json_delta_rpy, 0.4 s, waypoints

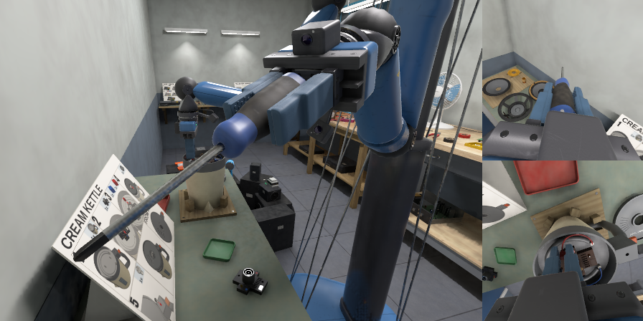R 562 -126 215, 0 0 -100, -4 -100 0, 11. L 444 542 470, 71 64 -31, 67 -74 0, 33. Base. Camera 480 739 507, -10 -93 -35, -99 11 1

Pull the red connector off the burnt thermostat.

{"right": {"position": {"x": 2.2, "y": 0.7, "z": -7.3}, "rotation": {"roll": 0.0, "pitch": 0.0, "yaw": -2.0}, "grip": 0.00}, "left": {"position": {"x": -0.6, "y": 0.6, "z": 0.7}, "rotation": {"roll": 0.2, "pitch": 0.4, "yaw": -0.5}, "grip": 0.00}, "base": {"forward": -0.7, "left": -0.5, "turn_left": 0.0}}
